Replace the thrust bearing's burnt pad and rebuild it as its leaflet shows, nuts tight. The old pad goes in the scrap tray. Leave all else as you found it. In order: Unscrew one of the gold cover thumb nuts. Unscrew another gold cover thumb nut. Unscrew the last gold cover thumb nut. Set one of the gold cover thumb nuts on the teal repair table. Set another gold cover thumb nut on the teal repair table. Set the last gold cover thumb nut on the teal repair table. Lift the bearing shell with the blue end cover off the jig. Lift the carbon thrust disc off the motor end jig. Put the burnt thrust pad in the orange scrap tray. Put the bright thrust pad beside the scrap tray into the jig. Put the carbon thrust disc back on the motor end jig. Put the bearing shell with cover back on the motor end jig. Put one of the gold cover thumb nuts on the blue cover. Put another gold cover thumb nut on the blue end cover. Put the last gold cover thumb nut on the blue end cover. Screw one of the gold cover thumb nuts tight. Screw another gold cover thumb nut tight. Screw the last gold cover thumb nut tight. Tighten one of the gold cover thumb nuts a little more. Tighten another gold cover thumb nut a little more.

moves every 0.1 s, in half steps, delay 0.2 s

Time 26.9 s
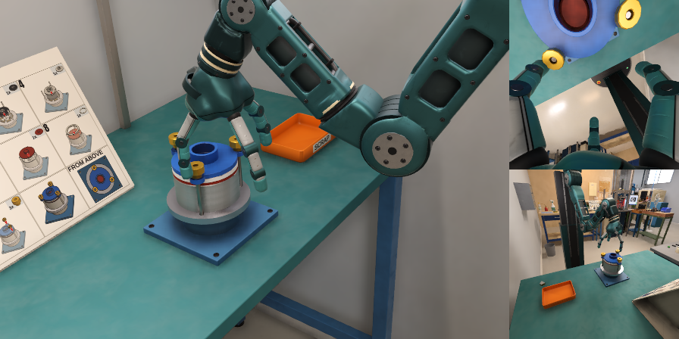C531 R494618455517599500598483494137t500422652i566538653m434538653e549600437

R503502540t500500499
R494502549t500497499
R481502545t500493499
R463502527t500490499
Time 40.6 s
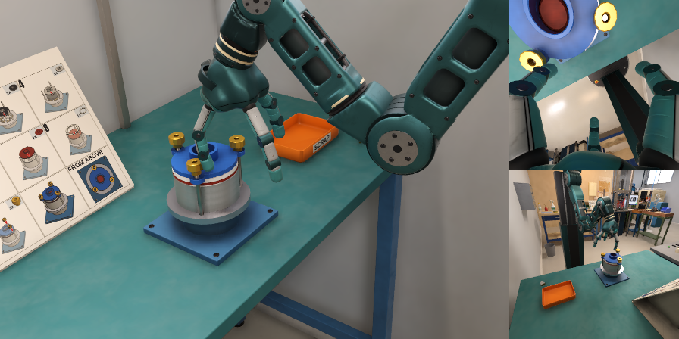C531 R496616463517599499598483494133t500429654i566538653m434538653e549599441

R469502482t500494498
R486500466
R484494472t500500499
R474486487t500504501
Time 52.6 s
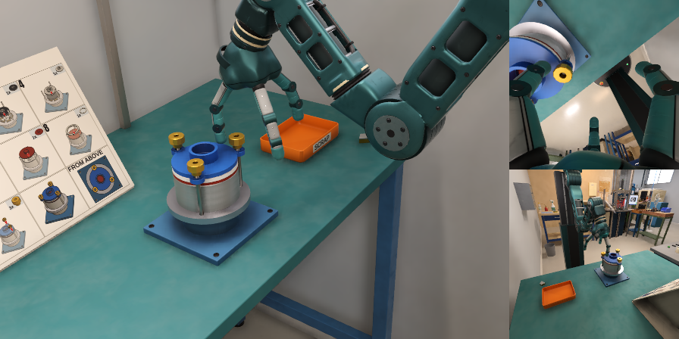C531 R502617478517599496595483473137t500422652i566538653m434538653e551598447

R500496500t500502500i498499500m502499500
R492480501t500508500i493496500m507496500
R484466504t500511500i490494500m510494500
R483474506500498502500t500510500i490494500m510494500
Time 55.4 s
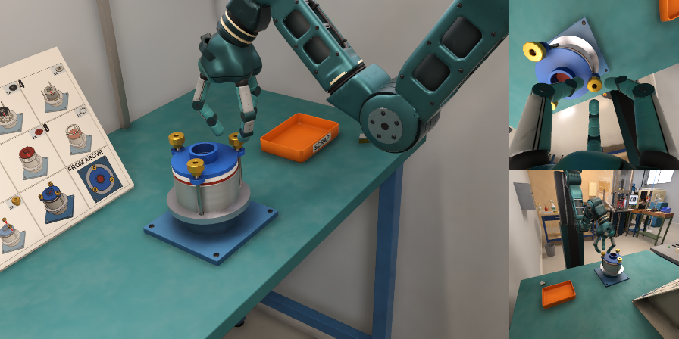C531 R490618482500600500600500493038t500472653i524514652m476514652e551598448

hold
hold
hold
hold
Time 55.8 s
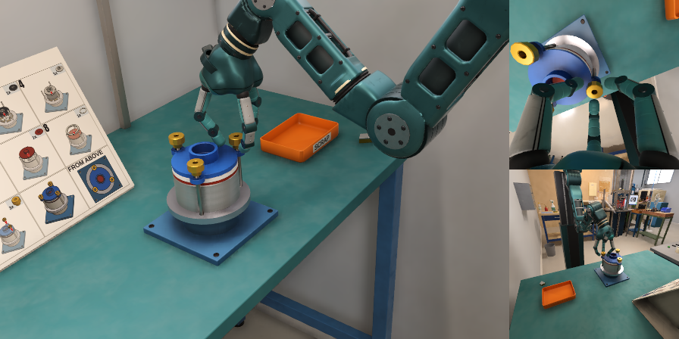C531 R490620482500600500600500493038t500472653i524514652m476514652e552599448

Rt500507499i496498500m504498500
Rt500513499i491495500m509495500
Rt500513499i490494500m510494500
Rt500505500i490494500m510494500
R502500500t500503498i495497497m503498498
Rt500510494i486492491m510494493
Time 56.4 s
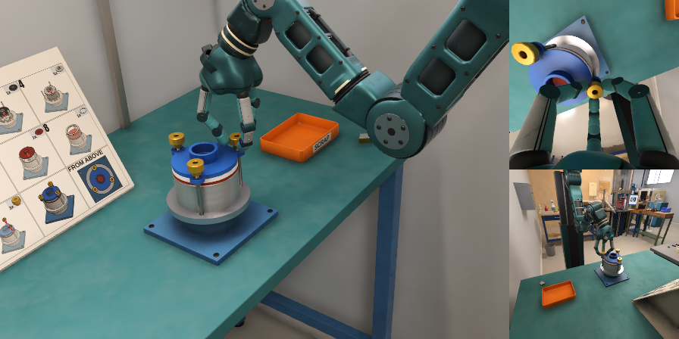C531 R490620482500600500600500493023t500482653i519511654m484509653e552598448

Rt500517491i480488486m517490488
Rt500515492i483490489m513492491
Rt500513494i485491491m512493493
R502496500
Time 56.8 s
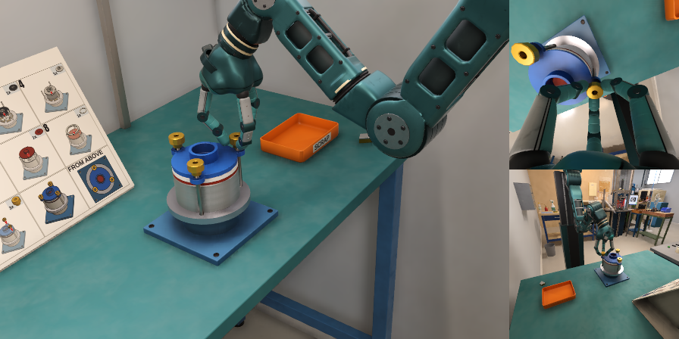C531 R490620482500600500600500493020t500482652i518510652m485509651e552599448

R500484500i485491492m511493494
R500466500t500515493i482489490m514492492
R500464500t500513493i484490491m512493493
Rt500513494i485490492m511493494
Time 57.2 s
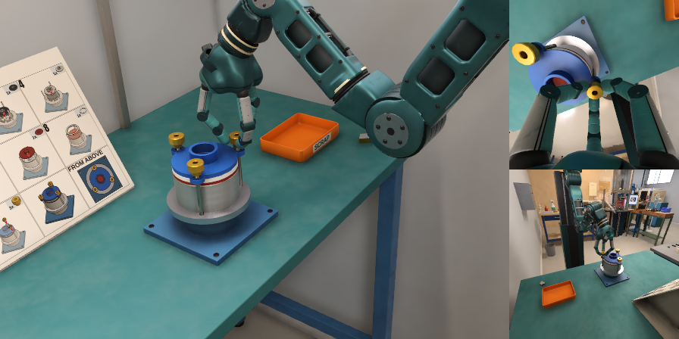C531 R490618482500600500600500493021t500482652i518510652m485509651e550598449

R500494502t500513493i484490491m512493493
Rt500515492i481488489m515491491
Rt500517491i479487487m517490489
R506504515t500518491i478486486m518489489
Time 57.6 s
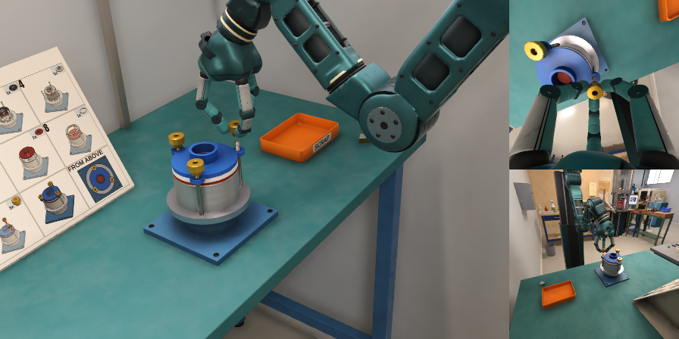C531 R490614482500600500600500493021t500482652i518510652m485509651e549597450

R515508542500504502500i478486486
R527520567500508502500i478486486
R534534582500512500500i478486486m517490489
R532554581500514500500i478486486
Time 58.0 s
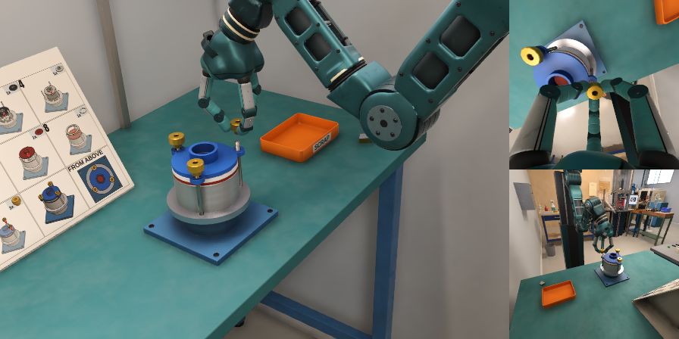C531 R492616488499600500600501491020t500482652i518510651m485509651e551597453

R525574567502514500500i478486486
R514592549502514500500i478486487m517490490
R506604530502514500500i478486486
R502602514502512500500i478486486
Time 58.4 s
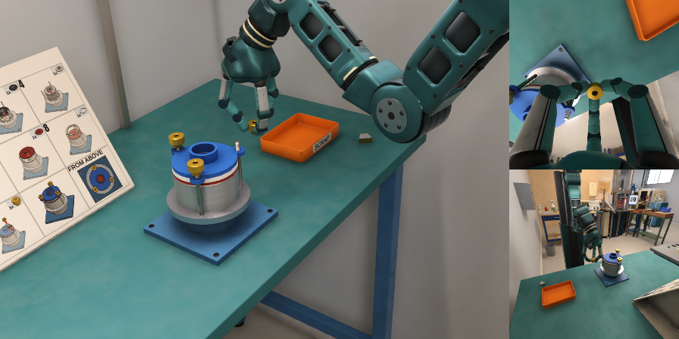C531 R498631504500600500598500480020t500482652i517510651m485509650e556598455

R502594504502510500500i479486486
R502574500502508502500i479486486
R502556498i479486486
R500536498t500518490i479486486
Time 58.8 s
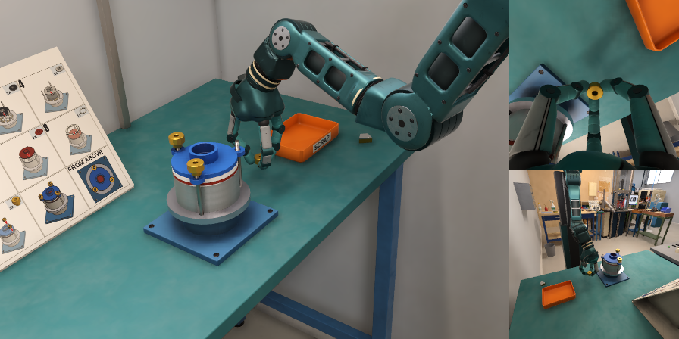C531 R499648506500600500596500473020t500482652i517510651m485509650e559600452

R500520498i479486486
Rt500513494i485489492m510493495
R500502498t500514493i483488490m512492494
Rt500516492i481486488m515491492
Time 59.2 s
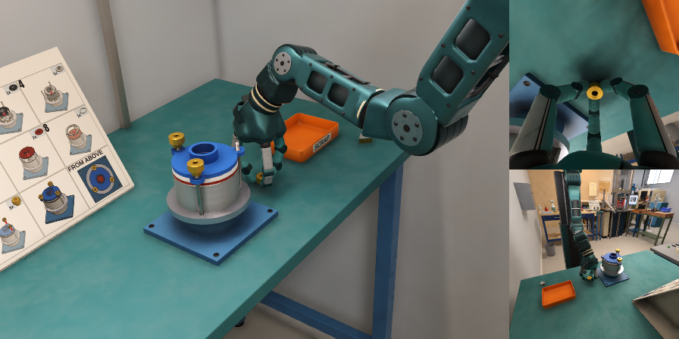C531 R499655506500600501596501472020t500482651i517510651m485509651e560600451

Rt500518490i479485486m517489489
Ri479485486m517489489
Rt500509496i489492494m509494495
Rt500499500i500500501m500500501
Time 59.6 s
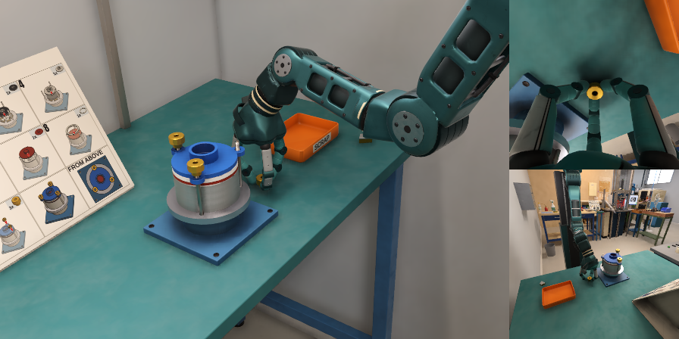C531 R499655506500600501596501473020t500482651i517510651m485509651e560600451

Ri501500500m499501500
Rt500499500i501501500m498501500
Rt500499499i501501499
Rt500498500i502501500m498501500
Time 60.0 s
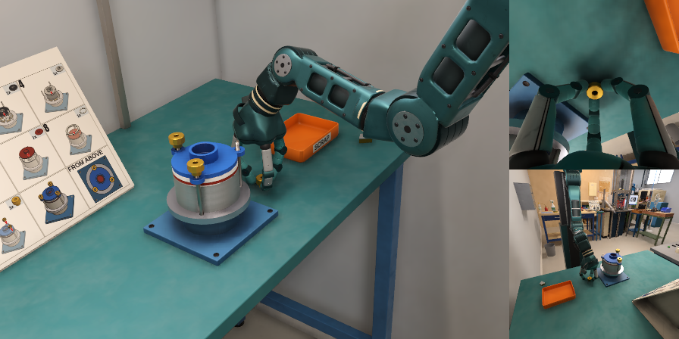C531 R499655506500600501596501473024t500480652i519511652m483510651e560600451

Rt500493500i505503500m495503501
Rm494503501
Rm495503501
hold
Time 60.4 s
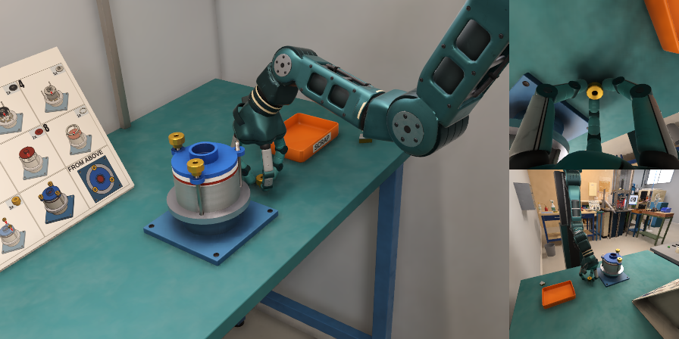C531 R499655506500600501596501473034t500474652i523513652m479512652e560600451

R500488500
R500466502
R502436502500496500500
R504410500500492500500
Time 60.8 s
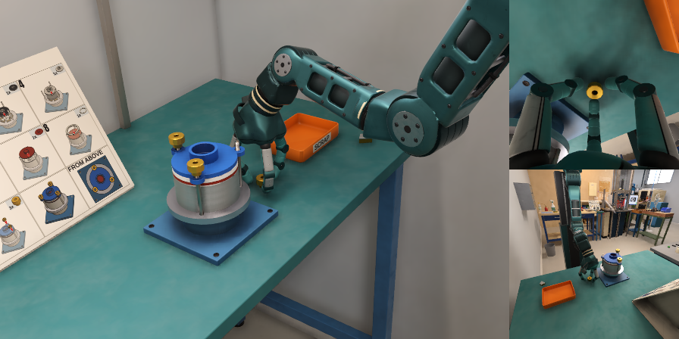C531 R499654506500600501596501473038t500473652i525514652m477514652e560600451

R499396494500488500500
R491396489498484500500
R479400474498482498500
R468406456498480498500
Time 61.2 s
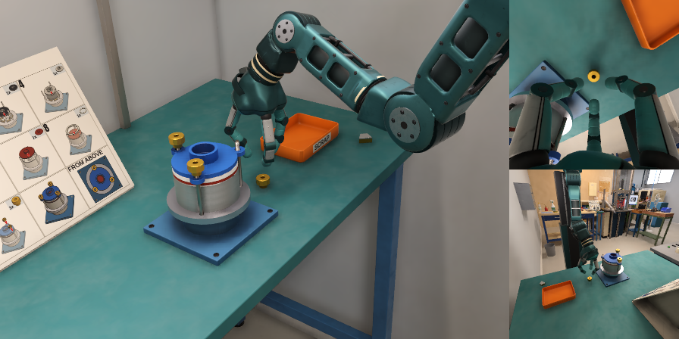C531 R499633505499600501598501480039t500473652i525514652m476514652e557598454

R460422436500480498500
R458440419500480500500
R452458409500480500500
R448474404498480498500
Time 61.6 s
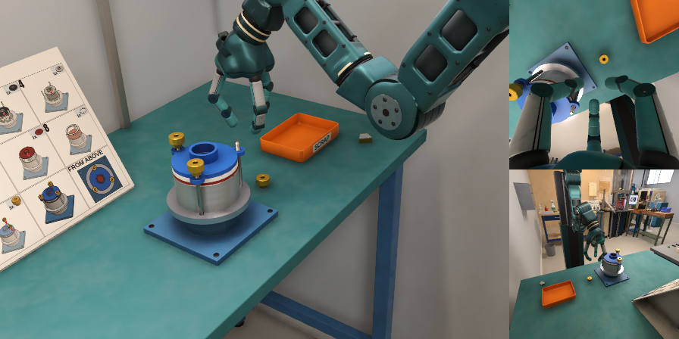C531 R492617495499600501600501493039t500473652i525514652m476514652e550595454

R445482400498480498500
R445488400498482500500
R452498409498486500500
R462512424500488500500
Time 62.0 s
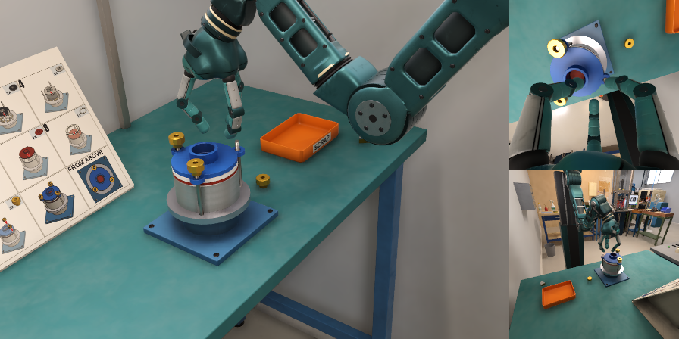C531 R481612475500600501600500507039t500473652i525514652m476514652e543594447

R478530450500492500500
R491544477
R500540496
R502522502
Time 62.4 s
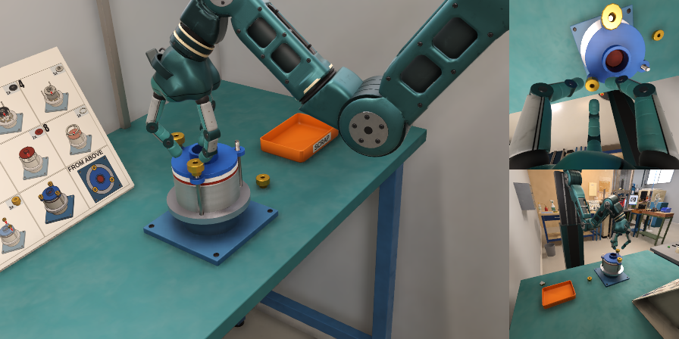C531 R474616461500600501599500514039t500473652i525514652m476514652e542595442

hold
hold
hold
hold
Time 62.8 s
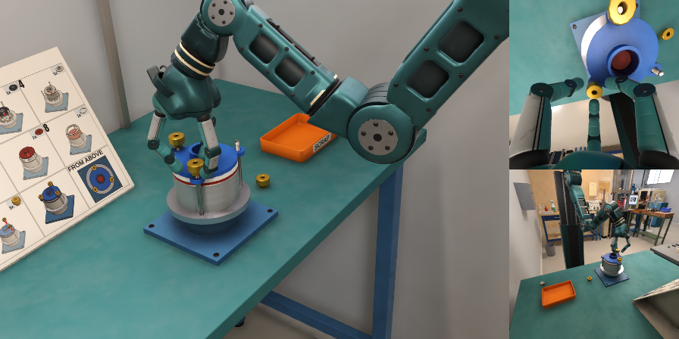C531 R475620461500600500599500514039t500473652i525514652m476514652e544596441

Rt500501500i498499500m502499500
Rt500507500i494496500m507496500
Rt500511500i491495500m510494500
Rt500511500i490494500m510494500
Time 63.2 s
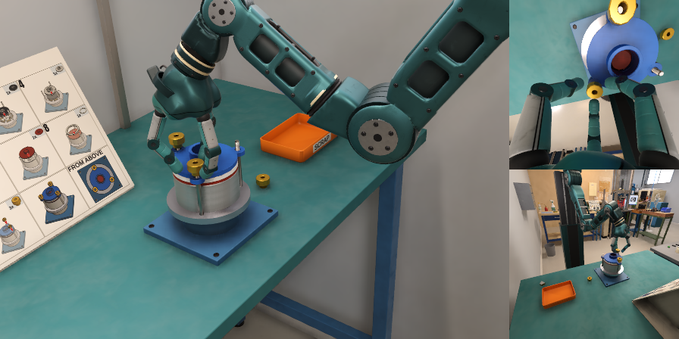C531 R475620461500600500599500514034t500475652i523513652m478513652e544596441

Rt500509500i491495500m505497500
Rt500503498i495497497m506497497
R500502500t500510494i486492491m515491491
Rt500517490i478487485m523487484
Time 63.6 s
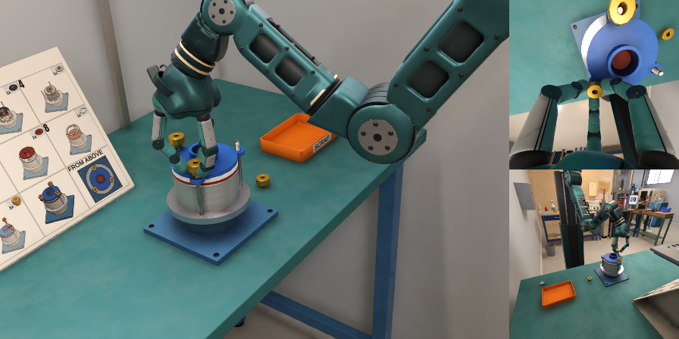C531 R475620461500600500599500514023t500481653i518510653m484509653e544596441

Rt500518490i477487485m523487484
R500496500m522487485
R500490500m521488486
R500474500
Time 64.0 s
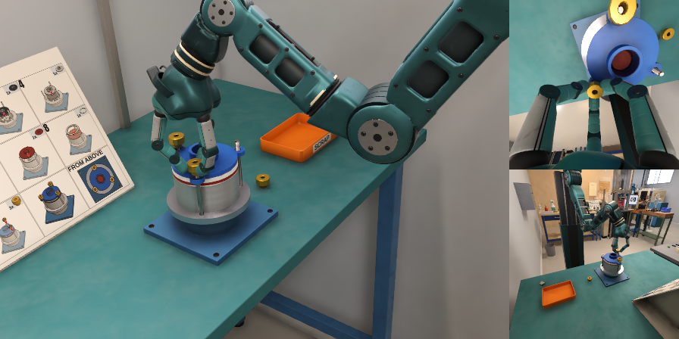C531 R475620461500600500599500514020t500482652i518510652m485508652e544596441

R500460500
R500468500
hold
hold
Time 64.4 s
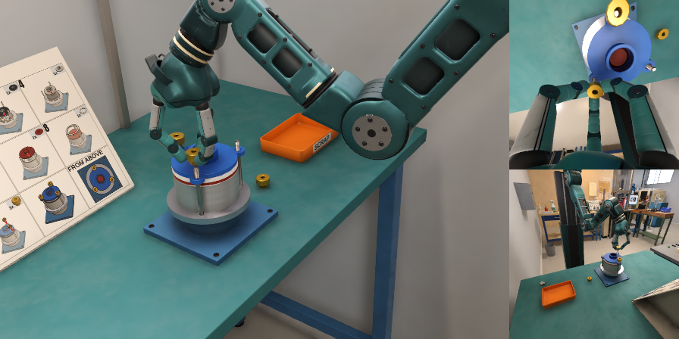C531 R474614461500600500599500514020t500482652i518510652m485508652e541595442

hold
R527502521500504500500
R554506546500508500500
R574508563500512500500
R581508570500516500500i477486485m521488487
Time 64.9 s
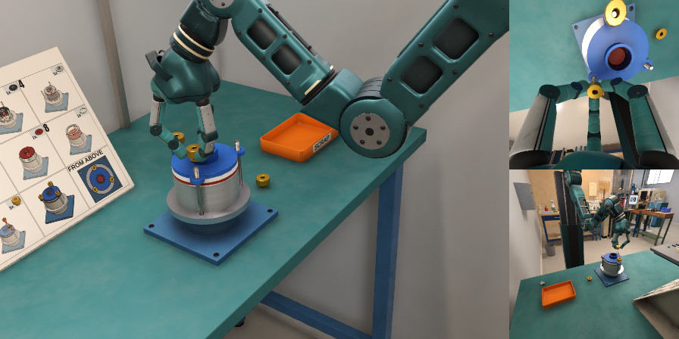C531 R478614464500600500599500512020t500482652i518510652m485508652e545596444

R588510574500518500500
R588512574500520500500
R583520570500520500500
R579534567500522498500
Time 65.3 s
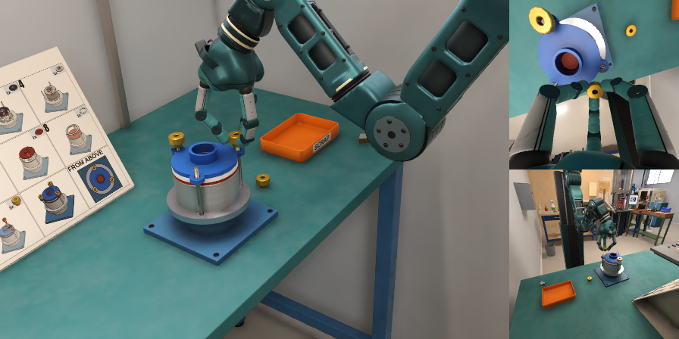C531 R497616480499600500600501499020t500482652i518510652m486508652e555600447

R567558554500522498500
R552578542502520500500i477485485m520489487
R534598530502518500500i477485485
R519606520502518500500i477485485
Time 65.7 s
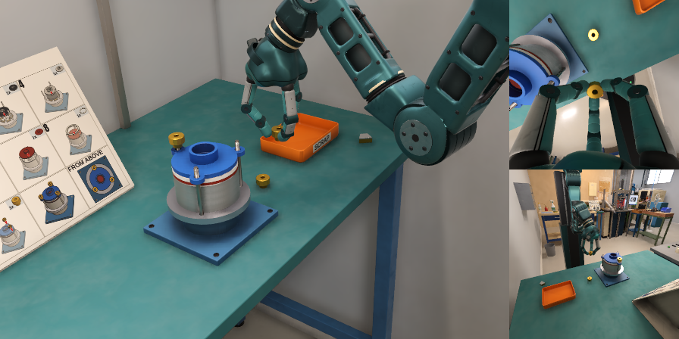C531 R510625491499600500599501486020t500482652i518510652m486508652e566604446

R507602509500514500500i477485485
R502588502502510500500i477485485m520489488
R500568500502506500500i477485485m520489488
R498550498i477485485m520489488
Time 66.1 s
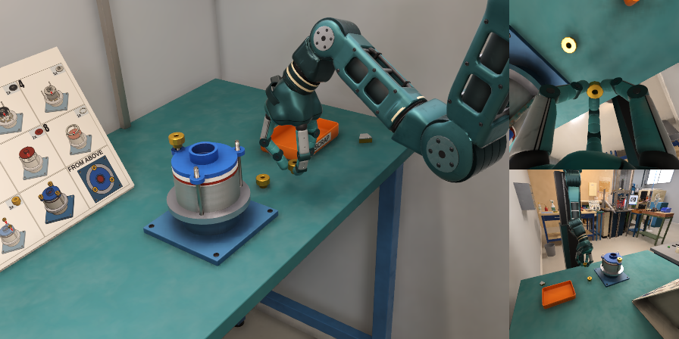C531 R514646494499600500597500475020t500482652i518510652m486508651e571606440

R498528500i477485485m520489488
R500512500i477485485m520489488
R500504500i477484485m520489488
Ri477484485m520489488
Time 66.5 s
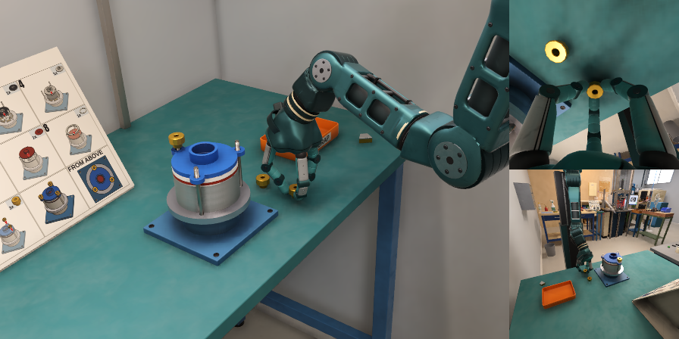C531 R514655494500600500596500473020t500482652i518510652m486508651e572607439

Ri478484485m520489488
Ri478484485m520489488
Rt500513493i483488489m515492491
Rt500505498i494496497m505497498
Rt500499500i500500501m499500500
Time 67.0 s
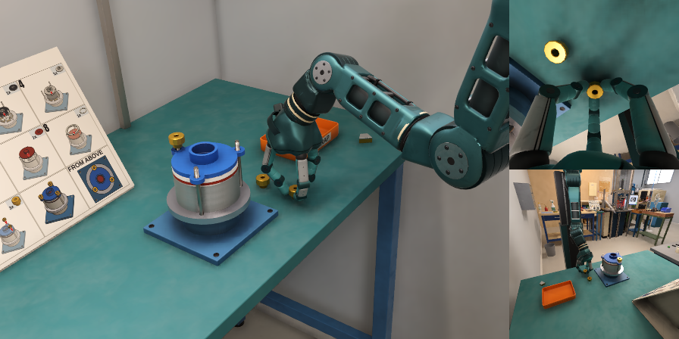C531 R514655494499600501596501473020t500482652i518510652m486508651e572607439

Rt500499500i501501500
Rt500498500i501501500m499501500
Rt500498500i502501500m499501500
Rt500494500i505503500m494504500
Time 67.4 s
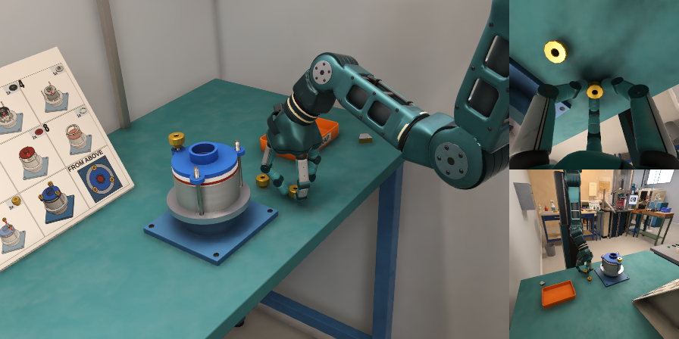C531 R514655494500600501596501473025t500479652i520511652m484509652e572607439

Rt500493500i505503500m492504500
Rt500495500i503502500
hold
R500496500
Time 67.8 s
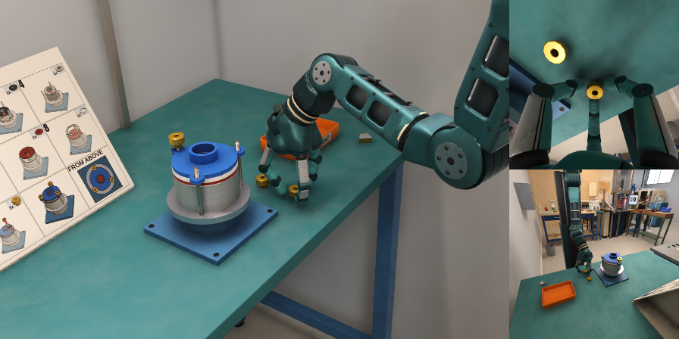C531 R514655494500600501596501473038t500473652i524514652m477513652e572607439

R500474500
R500446500
R502418498500496500500
R502400498500492500500
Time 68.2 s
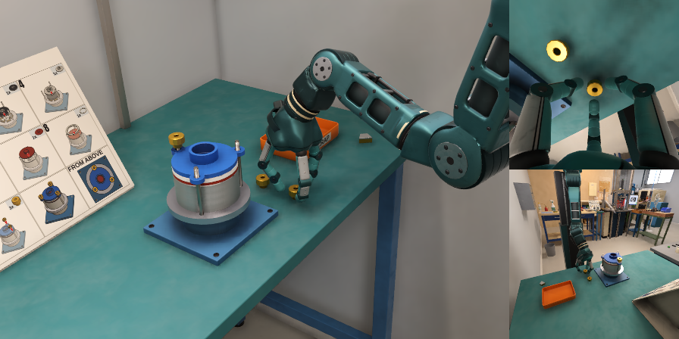C531 R514648494499600501596501473039t500472652i524514652m476514652e572607439

R494390499500490500500
R482392498498488498500
R459400495498486498500
R436412492498484498500
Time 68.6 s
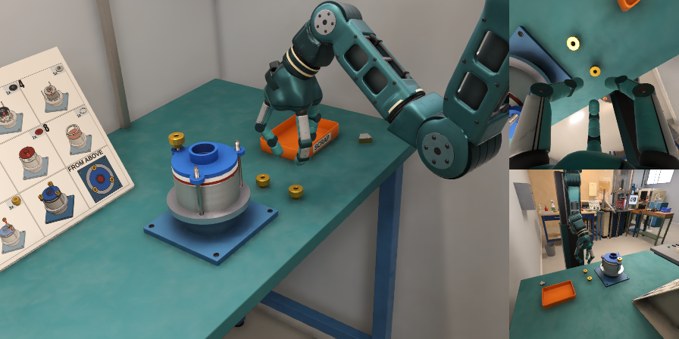C531 R513629494499600501598501479039t500472652i524514652m476514652e567604445

R416432486500484500500
R403454484500484500500
R393474481500486500500
R389486480500486500500
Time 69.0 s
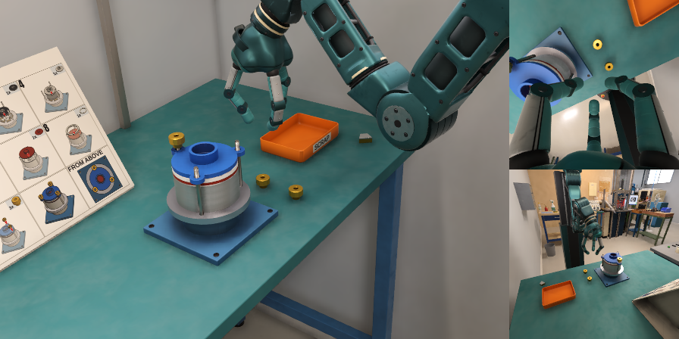C531 R497614492500600501600500491039t500472652i524514652m476514652e553597454

R388490476500486500500
R392494475500488502500
R409508479500490502500
R432524484500492502500
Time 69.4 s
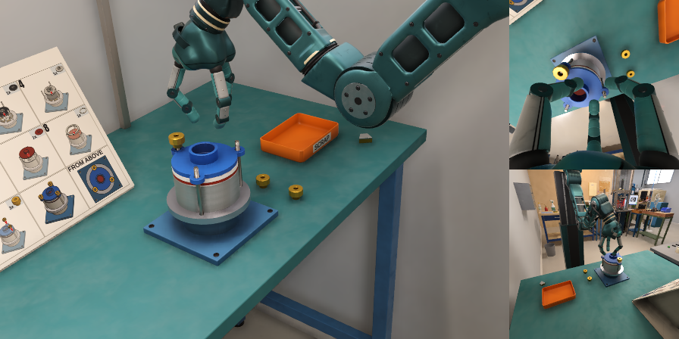C531 R471612486500600500600500501039t500472652i524514652m476514652e538588455

R463538493
R490544499
R502532504
hold
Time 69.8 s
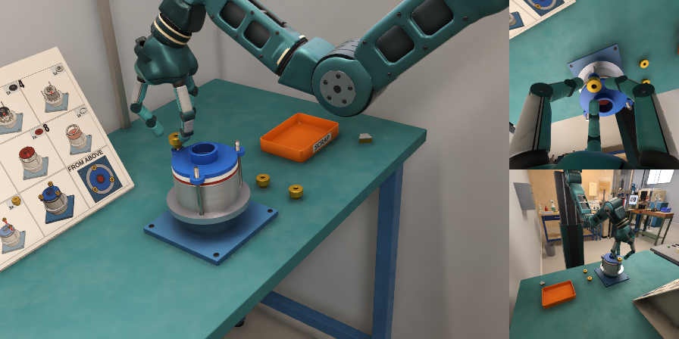C531 R465619485500600500600500504039t500472652i524514652m476514652e534585454

hold
hold
Rt500501500i498499500m502499500
Rt500507500i493496500m506496500
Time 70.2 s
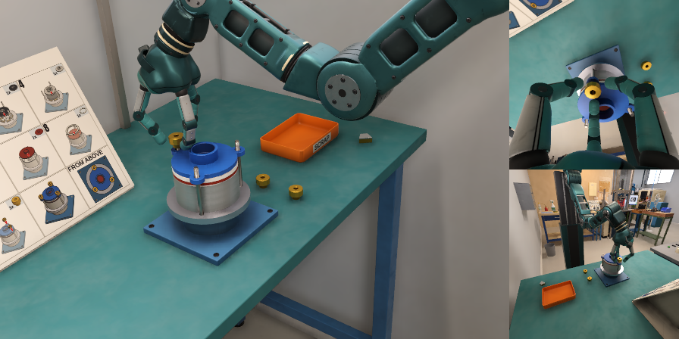C531 R465620485500600500600500504039t500472652i524514652m476514652e535586454

Rt500511501i490494500m510494501
Rt500511501i489494500m510494501
Rt500504500i496497500m505497500
Rt500504496i494497496m505497495
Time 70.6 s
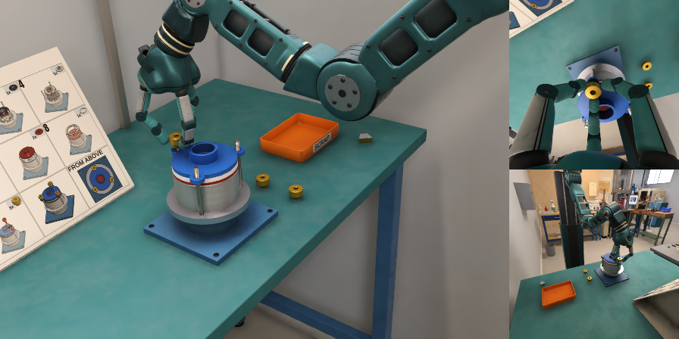C531 R465620485499600500600501504023t500479654i517510653m483510654e535586454

R502502500t500512492i485491489m514492489
Rt500519489i478487484m522487484
Rt500518491i480488486m520488487
R500496498i480488487
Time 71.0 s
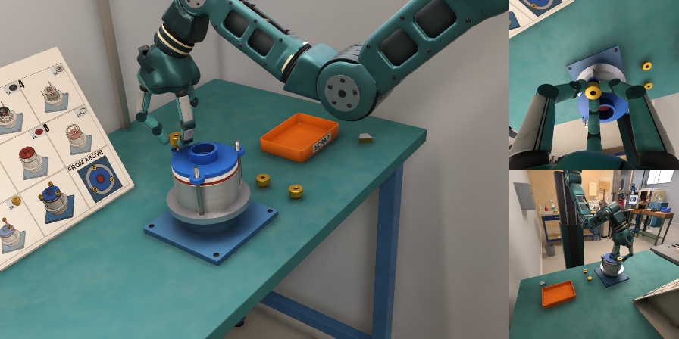C531 R465620485500600500600500504020t500480652i515509651m484509651e535586454

R500490498
R500476498
R500464504
R513472527500504500500
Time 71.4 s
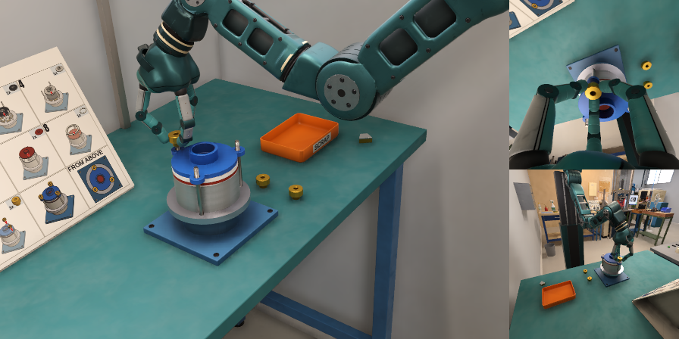C531 R465618485500600500600500504020t500480652i515509651m484509651e534586454

R529494553500508500500
R540530566500510500500
R545562567500512500500
R542580563500514500500
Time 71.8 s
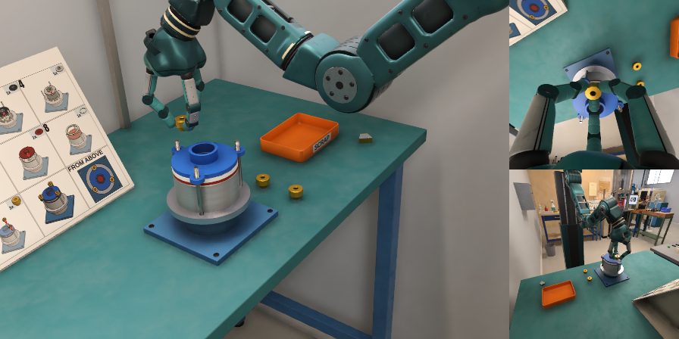C531 R469617494500600501600500499020t500480652i515509651m484509651e537585458

R540582562500514500500
R538588560500514500500i481488487m519488488
R533592556500514500500
R525592541502512502500m519488488
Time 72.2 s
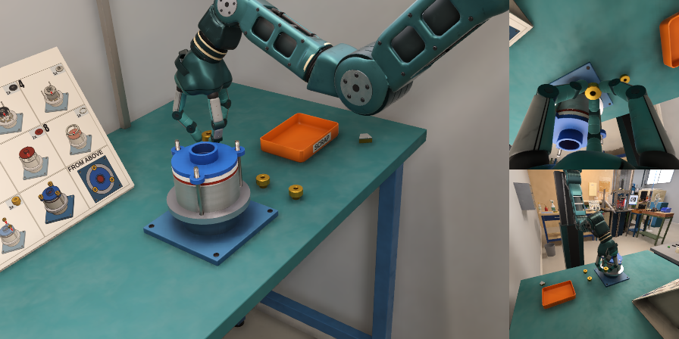C531 R478634507500600500599500489020t500480652i515509651m484509651e543588461

R515584526502508502500i481488488m519488489
R507568511i481488488m519488488
R500546502i481488488m519488488
R498526498i481488488m518487489
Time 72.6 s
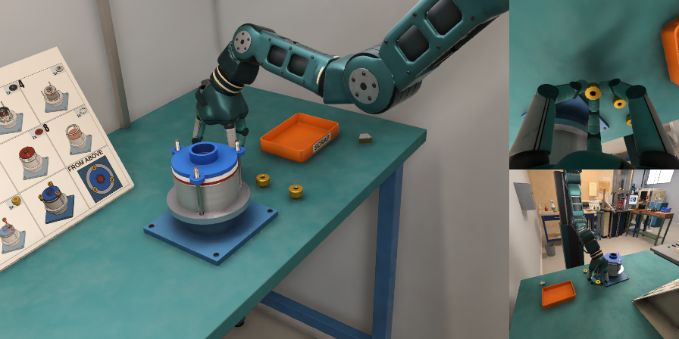C531 R482653513500600500599500483020t500480652i515509651m484509651e546588463

R498514500i481488488m518487489
Ri481488488m518487489
Ri481488488m518487489
Ri481488488m518487488
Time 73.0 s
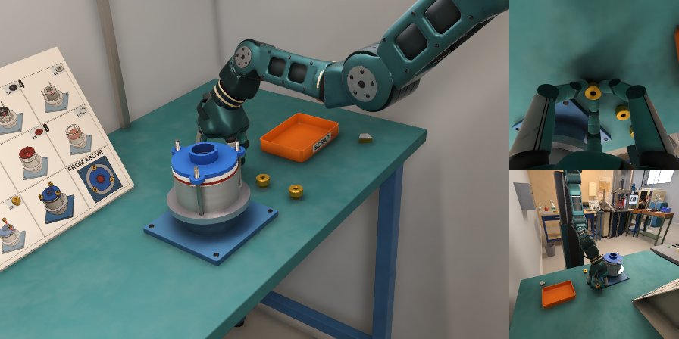C531 R482655513499600500599501483020t500480651i515509651m484509651e545588464

Ri481488488m518487488
Rt500513494i486490492m514490492
Rt500505498i495497498m505496498
Rt500499500i501500500m499500500
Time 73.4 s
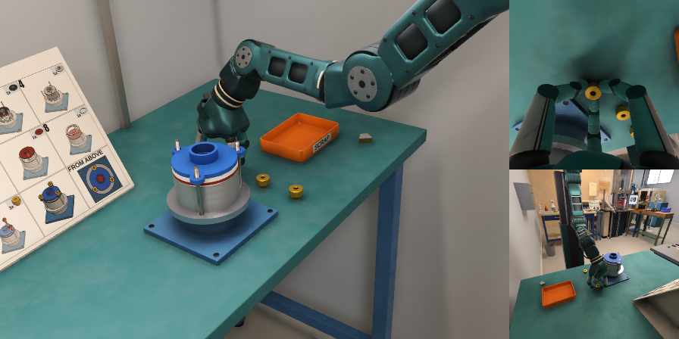C531 R482655513499600500599501483020t500480651i515509651m484509651e545588463

R500502500t500499500
Rt500498500i501501500m499501500
Rt500498500i502501500m498501500
Rt500494500i506504500m495503500
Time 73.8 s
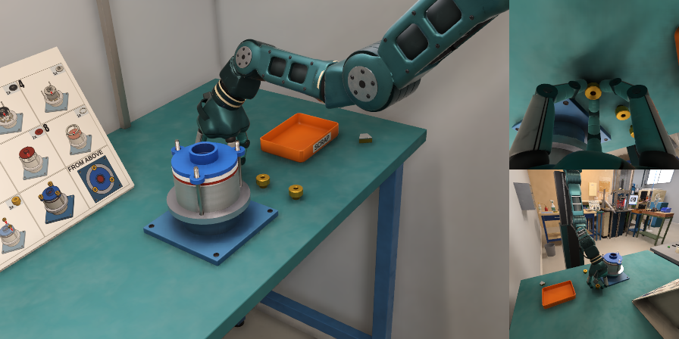C531 R482655513499600500599501483024t500478652i517510651m482510651e545588463

Rt500488500i512507500m489506500
Rt500484501i516509501m485509501
Rt500482501i517510501m483510501
Rt500482501i517510501m483510501
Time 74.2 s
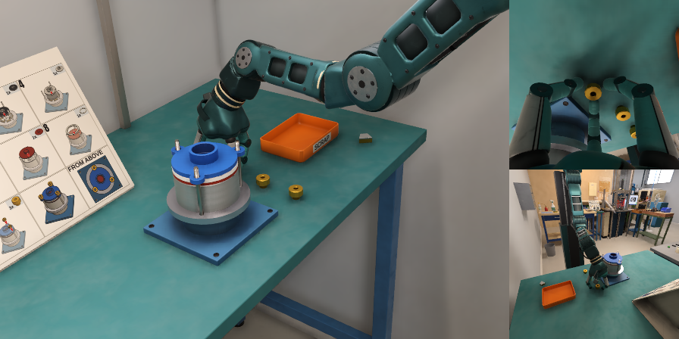C531 R482656513499600500599501483048t500466652i527516652m473516652e545588463

Rt500482500i517510500m483510500
Rt500482500i517510500m483510500
Rt500482500i517510500m484510500
Rt500482500i516509500m484509500
